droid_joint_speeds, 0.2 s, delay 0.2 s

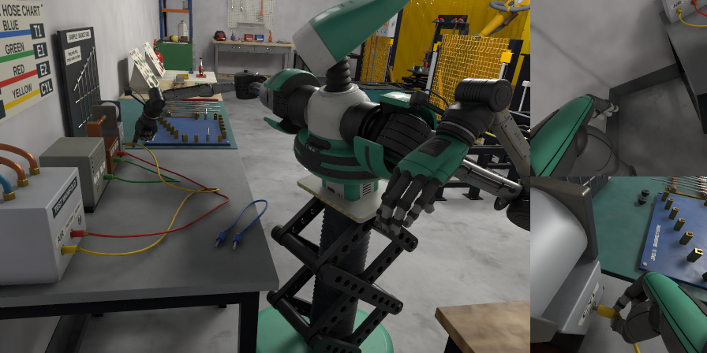R joints 98 100 -95 88 59 -67 123, 427 -704 51, 50 1 -87, -39 -89 -24, 0, tips 11 36 124, 16 54 125, 6 45 63, -10 42 56, -22 42 51. L joints 135 132 -74 143 102 -95 12, 258 403 233, 0 0 -100, -100 0 0, 96, tips 15 12 123, 21 -106 124, 4 -106 125, -13 -107 122, -28 -104 102. Torso joints 178. Base. Camera 775 761 520, -51 -78 -38, -85 53 5

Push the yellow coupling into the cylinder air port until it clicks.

[0.01, 0.05, 0.01, 0.07, -0.02, -0.02, 0.02, 1.00, 0.000, 0.000, 0.000, 0.000, 0.000, 0.000, 0.000, 0.000, 0.000, 0.000, 0.000, 0.000, 0.000, 0.000, 0.000, 0.02, 0.04, 0.01, 0.00, 0.02, -0.01, -0.04, 0.00, 0.000, 0.000, 0.000, 0.000, 0.000, 0.000, 0.000, 0.000, 0.000, 0.000, 0.000, 0.000, 0.000, 0.000, 0.000, 0.000, 0.001, -0.001, 0.00]
